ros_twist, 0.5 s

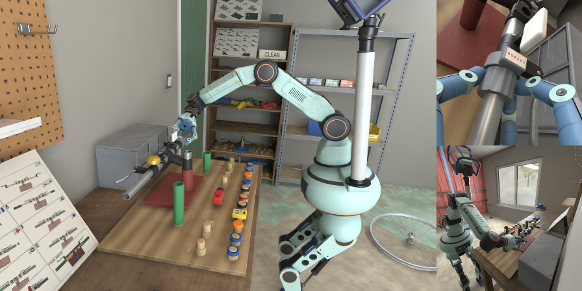R 619 192 1028, 9 85 -52, 99 -5 9, 24, tips 0 -37 145, 8 8 143, -11 6 144. Base. Camera 265 1245 1410, 16 -93 -34, -98 -18 5

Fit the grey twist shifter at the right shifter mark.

twist: {linear: {x: 0.000, y: 0.004, z: 0.001}, angular: {x: 0.00, y: 0.00, z: 0.00}}
gripper: {position: 0.008}
thumb: {thumb_x: 0.000, thumb_y: -0.025, thumb_z: 0.012}
index: {index_x: -0.008, index_y: 0.015, index_z: 0.000}
middle: {middle_x: -0.007, middle_y: 0.016, middle_z: 0.009}
cmd_vel: {linear: {x: 0.000, y: 0.000}, angular: {z: 0.002}}
